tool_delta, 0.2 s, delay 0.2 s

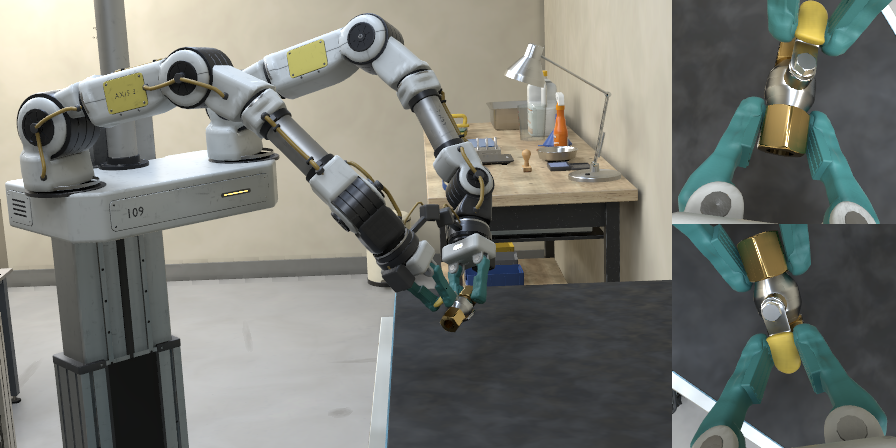R 127 448 1588, 59 79 18, 69 -38 -62, 13. L 174 461 1632, -11 74 -66, -70 41 59, 25. Camera 541, -1 20 98, 100 6 0

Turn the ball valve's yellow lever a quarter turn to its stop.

R501494499494500534487 L500499499501500500475
